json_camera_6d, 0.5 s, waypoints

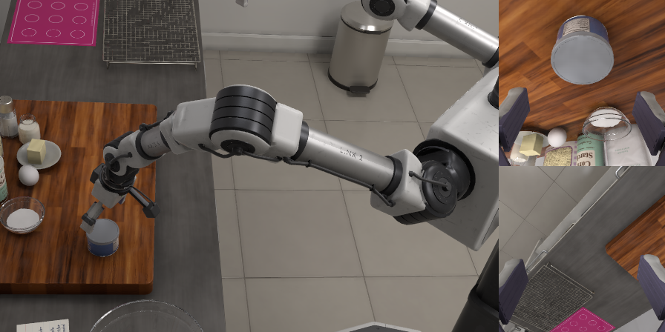R 17 -381 1675, -10 72 69, -63 48 -60, 96. L -306 100 1558, -35 56 75, -51 55 -66, 92. Camera 1317, 11 -72 -69
{"right": {"position": [0.017, -0.381, 1.675], "rotation": [0.766, 0.496, -0.408, -0.634, 0.484, -0.602], "gripper": 0.096}, "left": {"position": [-0.306, 0.100, 1.558], "rotation": [0.785, 0.612, -0.093, -0.509, 0.553, -0.659], "gripper": 0.092}}

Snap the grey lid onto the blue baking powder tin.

{"right": {"position": [0.018, -0.381, 1.675], "rotation": [0.766, 0.497, -0.407, -0.634, 0.485, -0.602], "gripper": 0.096}, "left": {"position": [-0.278, 0.071, 1.511], "rotation": [0.787, 0.609, -0.096, -0.509, 0.554, -0.659], "gripper": 0.092}}
